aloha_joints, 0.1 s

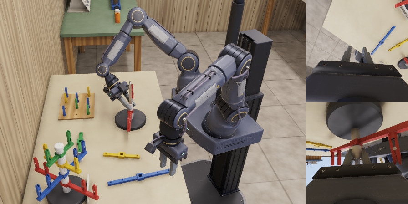R joints 28 45 22 96 4 71 51, 393 -147 91, -42 65 -63, -84 -55 0, 27. L joints 1 22 -26 72 -9 80 -6, 468 438 272, 0 0 -100, 31 -95 0, 34. Torso joints 506. Base. Camera 818 1098 1071, -32 -74 -59, -92 38 3
[0.024, 0.378, -0.455, 1.255, -0.154, 1.392, -0.105, 0.31, 0.481, 0.793, 0.377, 1.673, 0.076, 1.233, 0.890, 0.24, 0.506, 0.000, 0.000, 0.000]

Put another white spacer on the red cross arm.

[0.024, 0.378, -0.455, 1.255, -0.154, 1.392, -0.105, 0.31, 0.481, 0.791, 0.377, 1.670, 0.077, 1.238, 0.891, 0.43, 0.506, 0.000, 0.000, 0.000]
